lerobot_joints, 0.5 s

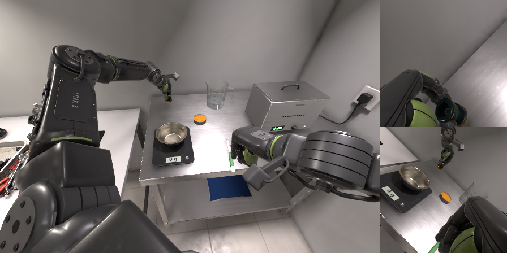R joints 93 21 -82 123 -119 61 -130, 362 109 1023, 11 19 -98, 49 84 22, 0, tips 21 44 80, 17 48 124, 6 44 74, -10 40 66, -22 38 60. L joints -55 122 24 65 95 -27 40, 583 604 941, 12 5 -99, -86 -49 -13, 25, tips 16 -26 124, 24 -67 125, 6 -64 125, -9 -40 63, -21 -39 57. Torso joints 380. Camera 89 54 1356, 59 46 -67, 62 -79 0
{"right_j1.pos": 92.6, "right_j2.pos": 21.0, "right_j3.pos": -81.5, "right_j4.pos": 122.9, "right_j5.pos": -119.3, "right_j6.pos": 61.0, "right_j7.pos": -129.6, "right_grip.pos": 0, "right_thumb_x.pos": 20.9, "right_thumb_y.pos": 43.9, "right_thumb_z.pos": 80.3, "right_index_x.pos": 17.2, "right_index_y.pos": 47.8, "right_index_z.pos": 124.5, "right_middle_x.pos": 6.0, "right_middle_y.pos": 43.7, "right_middle_z.pos": 74.2, "right_ring_x.pos": -9.8, "right_ring_y.pos": 40.0, "right_ring_z.pos": 66.0, "right_little_x.pos": -22.3, "right_little_y.pos": 38.5, "right_little_z.pos": 59.5, "left_j1.pos": -55.2, "left_j2.pos": 121.7, "left_j3.pos": 23.6, "left_j4.pos": 64.7, "left_j5.pos": 95.2, "left_j6.pos": -27.4, "left_j7.pos": 39.6, "left_grip.pos": 26, "left_thumb_x.pos": 15.7, "left_thumb_y.pos": -26.0, "left_thumb_z.pos": 124.1, "left_index_x.pos": 24.0, "left_index_y.pos": -67.1, "left_index_z.pos": 125.3, "left_middle_x.pos": 5.9, "left_middle_y.pos": -64.3, "left_middle_z.pos": 125.4, "left_ring_x.pos": -9.4, "left_ring_y.pos": -39.8, "left_ring_z.pos": 63.1, "left_little_x.pos": -21.2, "left_little_y.pos": -39.1, "left_little_z.pos": 56.9, "t1.pos": 380.2}

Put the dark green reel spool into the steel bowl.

{"right_j1.pos": 92.6, "right_j2.pos": 21.0, "right_j3.pos": -81.5, "right_j4.pos": 122.9, "right_j5.pos": -119.3, "right_j6.pos": 61.1, "right_j7.pos": -129.6, "right_grip.pos": 0, "right_thumb_x.pos": 20.9, "right_thumb_y.pos": 44.0, "right_thumb_z.pos": 80.0, "right_index_x.pos": 17.3, "right_index_y.pos": 47.9, "right_index_z.pos": 124.9, "right_middle_x.pos": 5.9, "right_middle_y.pos": 43.5, "right_middle_z.pos": 74.4, "right_ring_x.pos": -9.6, "right_ring_y.pos": 39.8, "right_ring_z.pos": 66.1, "right_little_x.pos": -22.3, "right_little_y.pos": 38.5, "right_little_z.pos": 59.4, "left_j1.pos": -53.8, "left_j2.pos": 121.5, "left_j3.pos": 23.8, "left_j4.pos": 64.9, "left_j5.pos": 95.5, "left_j6.pos": -28.9, "left_j7.pos": 38.7, "left_grip.pos": 10, "left_thumb_x.pos": 15.7, "left_thumb_y.pos": -37.9, "left_thumb_z.pos": 121.2, "left_index_x.pos": 23.0, "left_index_y.pos": -60.9, "left_index_z.pos": 123.3, "left_middle_x.pos": 5.9, "left_middle_y.pos": -57.3, "left_middle_z.pos": 122.5, "left_ring_x.pos": -9.4, "left_ring_y.pos": -39.8, "left_ring_z.pos": 58.3, "left_little_x.pos": -20.7, "left_little_y.pos": -39.9, "left_little_z.pos": 53.0, "t1.pos": 380.1}
